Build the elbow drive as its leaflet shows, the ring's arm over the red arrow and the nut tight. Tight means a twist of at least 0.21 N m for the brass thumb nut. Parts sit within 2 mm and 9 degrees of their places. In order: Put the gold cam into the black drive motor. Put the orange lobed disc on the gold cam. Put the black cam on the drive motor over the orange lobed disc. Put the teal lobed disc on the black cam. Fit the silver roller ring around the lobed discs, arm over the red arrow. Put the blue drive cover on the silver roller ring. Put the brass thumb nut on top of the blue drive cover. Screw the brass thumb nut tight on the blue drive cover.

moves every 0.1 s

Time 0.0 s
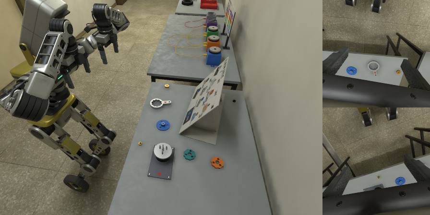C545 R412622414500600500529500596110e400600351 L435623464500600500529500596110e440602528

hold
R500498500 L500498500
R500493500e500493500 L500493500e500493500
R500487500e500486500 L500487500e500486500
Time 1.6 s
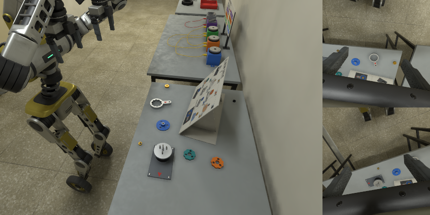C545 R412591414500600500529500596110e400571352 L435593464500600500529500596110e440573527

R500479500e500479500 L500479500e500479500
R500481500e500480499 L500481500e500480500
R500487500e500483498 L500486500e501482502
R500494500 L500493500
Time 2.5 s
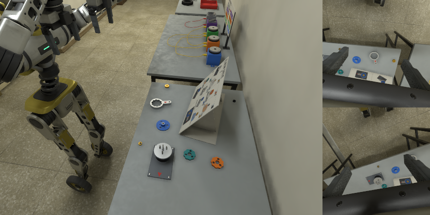C545 R412584414500600500529500596110e400562351 L435585464500600500529500596110e440564528

B501500498
B505500491
B510500481
B516500472
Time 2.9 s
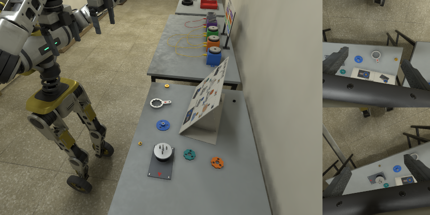C545 R413584411500600500533500595110e399562350 L438585460500600500532500595110e444564525

B521499464
L501500499 B525499455
R500500499 B528499447
B532498441
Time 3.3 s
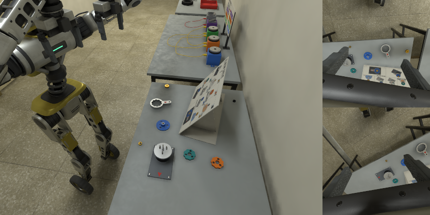C545 R418584399500600500546500589110e396562340 L450585443500600500546500589110e463564508

L500500499 B536498435
B539497430
B541497425
B543497422
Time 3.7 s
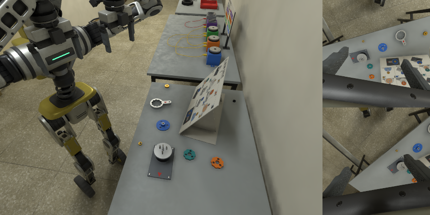C545 R421584379500600500564500577110e387562327 L462585415500600500564500577110e488564477

R499500499 B544497420
B544497419
B544496419
B544496419
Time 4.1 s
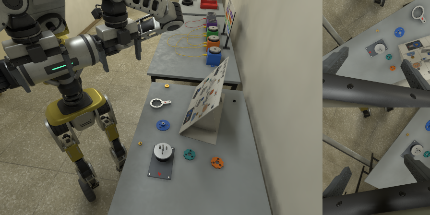C545 R420584356500600500581500559110e374562314 L468585381500600500581500559110e508564435

B543497421
B541498425
B539498430
B536498434
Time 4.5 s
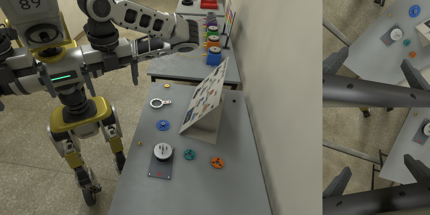C545 R414584336500600500592500540110e359562305 L467585350500600500592500540110e518564392

B533498440
B529498447
L500500501 B525499455
B520499463
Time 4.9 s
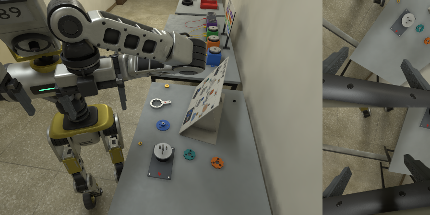C545 R407584323500600500597500525110e348562301 L461585329500600500597500525110e518564361

B516500471
R501500501 B511500480
B506500490
L501500502 B501500499
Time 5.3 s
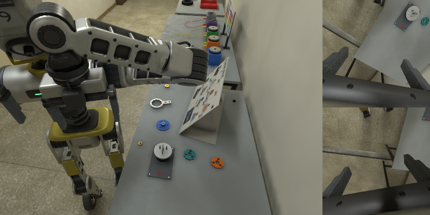C545 R404584319500600500598500520110e343562300 L459585322500600500598500520110e517564348

B499500506
B500500512
B501500519
B501500525
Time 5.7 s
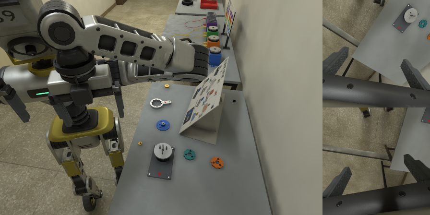C545 R407584319500600500597500524110e346562298 L462585325500600500597500525110e519564353

L501500500 B500500531
R501499501 B500500537
B501500543
B501500549
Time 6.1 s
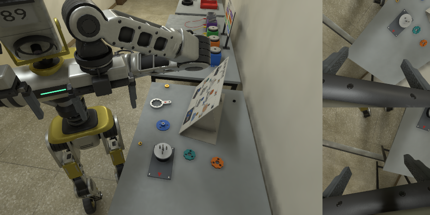C545 R414584320500600500594500534110e357562292 L468585331500600500594500534110e522564365

B501500554
B501500559
B501500563
B501500567
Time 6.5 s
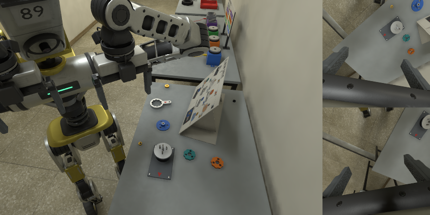C545 R428584322500600500585500552110e375562284 L479585344500600500585500552110e525564386

B501500571
L500500501 B501500575
B501500578
B501500580
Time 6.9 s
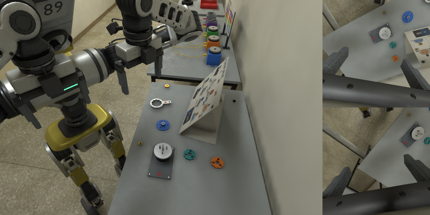C545 R441584328500600500573500568110e399562280 L486585359500600500573500568110e523564412

B501500582
B501500584
B501500585
B501500585
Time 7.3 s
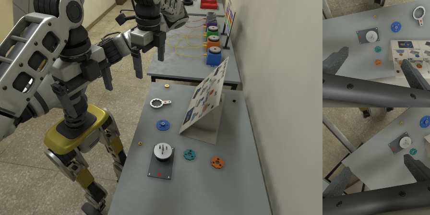C545 R457584340500600500551500586110e427562281 L491585383500600500551500586110e513564440

B501500584
B501500584
B501500583
B501500582
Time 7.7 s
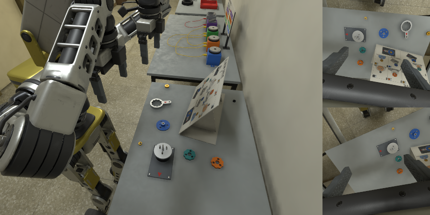C545 R468584354500600500528500596110e454562290 L490585404500600500527500596110e497564465

B502500580
B502500578
B501500574
B501501571
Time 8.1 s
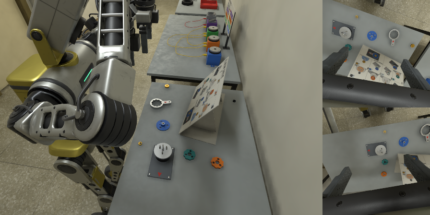C545 R474584367500600500508500600110e476562303 L486585421500600500507500600110e477564484

B501501567
B501500563
B500500558
B500500553
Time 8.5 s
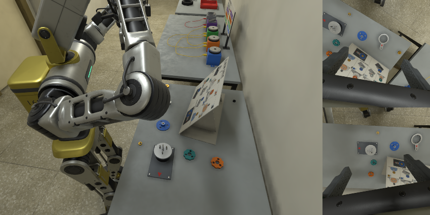C545 R477584382500600500486500599110e491562319 L477585437500600500486500599110e457564496

B501500548
B501500543
B501500537
B500500531
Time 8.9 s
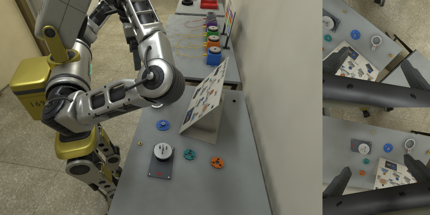C545 R478584391500600500474500597110e500562330 L471585445500600500474500596110e443564502

B500500525
R500500499 L501500499 B500500518
B500500512
hold
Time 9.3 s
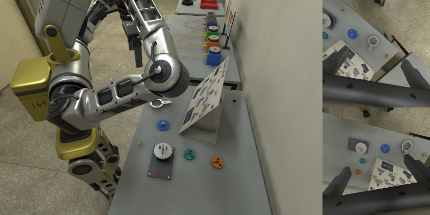C545 R477584394500600500469500595110e503562336 L468585448500600500469500595110e436564503

hold
hold
hold
R500509499500504500460e499498493
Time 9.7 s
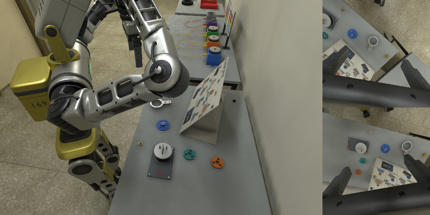C545 R477584394500600500470500595110e503562336 L468585448500600500469500595110e436564503

R499520498500510500460e497496485
R498534496500516500460e495495477
R498547494500522500465e498502478
R498555493500526500500e503512482
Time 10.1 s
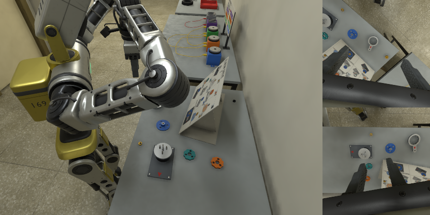C545 R477601392500600500497500600042e502561328 L468585448500600500469500595110e436564503

R498559492500528500500e506518486
R498561493501529500500
R498561493501529500500
R498560493500529500500
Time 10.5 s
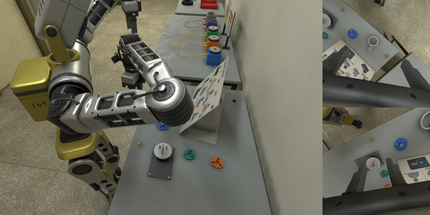C545 R476628389500600500539500592042e505570323 L468585448500600500469500595110e436564503

R498560493500529500500
R498560493500530500500
R497560493500530500500
R497560493501529500500
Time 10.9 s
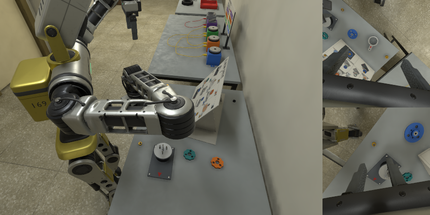C545 R475654386500600499575501566042e509583324 L468585448500600500469500595110e436564503

R497560493501529500500
R497560493500529499500
R498559494500528499500
R499551496500521500500
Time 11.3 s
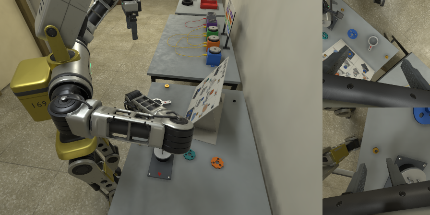C545 R473680383500600499595500530042e510601325 L468585448500600500469500595110e436564503

R499542496501512500500
R499528498501505499500
R500516499
R501507500
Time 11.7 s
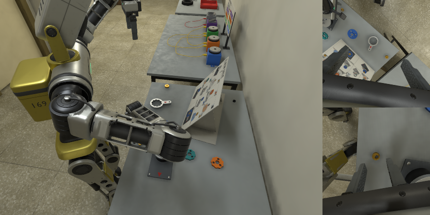C545 R473691382500600500597500523042e508610325 L468585448500600500469500595110e436564503

R500503500500500500500
R500500500
hold
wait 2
R500505500500508500500
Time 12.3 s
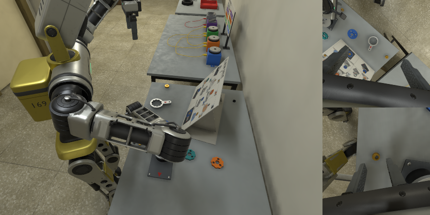C545 R473691382500600500597500523042e508611325 L468585448500600500469500595110e436564503

R500511500500515500500e498508501
R500514500500516500500
R500514500500512500500
R500510500500507500500
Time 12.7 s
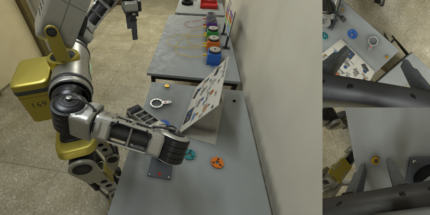C545 R473697382500600500600500502042e507615325 L468585448500600500469500595110e436564503

R500506500
hold
hold
R500500501500500500460
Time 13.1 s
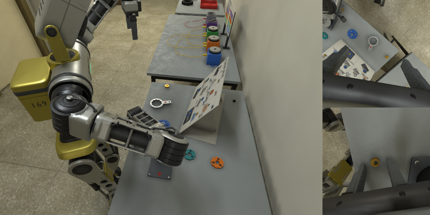C545 R473698382500600500600500500042e507616325 L468585448500600500469500595110e436564503

R500500500500500500460
R500500500500500500460
R500500500500500500483
hold
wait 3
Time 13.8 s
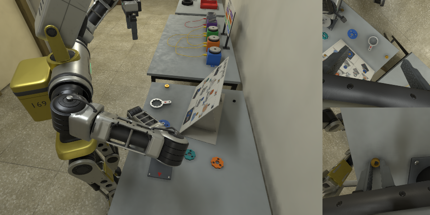C545 R473698383500600500600500500017e507616325 L468585448500600500469500595110e436564503

R500491499500499500500
R501481499500496500500
R504476498500486500500
R507476496500475500500
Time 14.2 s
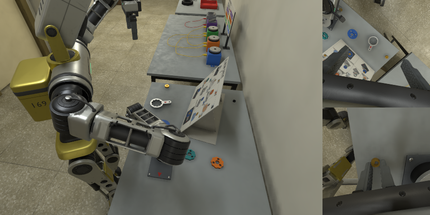C545 R474692382500600500600500510017e508612324 L468585448500600500469500595110e436564503

R512478494500468500500
R516480492499464501500
R518482491499463501500e500469488
R519483490500462500500e498471485
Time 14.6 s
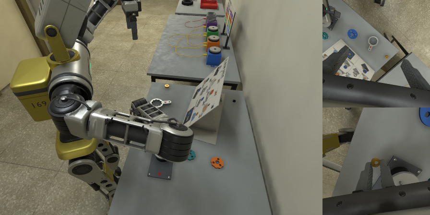C545 R480683379500600500582500557017e509599319 L468585448500600500469500595110e436564503

R520484490500462500500e495476485
R521485490500462500500e494478483
R522486489500462500500
R522486489500462500500
